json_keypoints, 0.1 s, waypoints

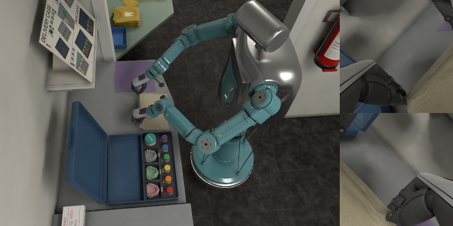R 588 -95 56, 10 1 -100, 99 11 10, 0, tips 14 36 125, 21 50 126, 4 50 126. L 584 97 57, 10 -1 -99, -99 10 -10, 0, tips 15 -40 126, 22 -52 126, 3 -50 126. Base. Camera 523 939 1454, -6 -54 -84, -100 6 4
{"right": {"points": [575.7, -95.6, 175.4, 577.6, -95.6, 55.0, 597.4, -93.4, 57.0], "thumb": [14.3, 35.8, 125.0], "index": [20.7, 50.2, 125.6], "middle": [4.4, 49.5, 125.9]}, "left": {"points": [572.3, 98.5, 176.1, 574.5, 98.3, 55.7, 594.3, 96.3, 57.7], "thumb": [15.2, -40.1, 126.2], "index": [22.4, -51.6, 126.0], "middle": [3.4, -49.5, 125.7]}, "base": [0.0, 0.0, 0.000]}

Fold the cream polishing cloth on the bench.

{"right": {"points": [567.8, -94.7, 193.4, 566.4, -94.8, 73.0, 586.3, -92.7, 74.4], "thumb": [15.6, 48.4, 121.3], "index": [19.9, 40.7, 121.8], "middle": [4.7, 44.3, 123.2]}, "left": {"points": [563.6, 99.8, 194.0, 562.4, 99.8, 73.6, 582.3, 97.8, 75.1], "thumb": [16.4, -55.8, 121.2], "index": [20.3, -40.5, 122.2], "middle": [4.1, -46.2, 124.1]}, "base": [0.4, 0.2, 0.000]}
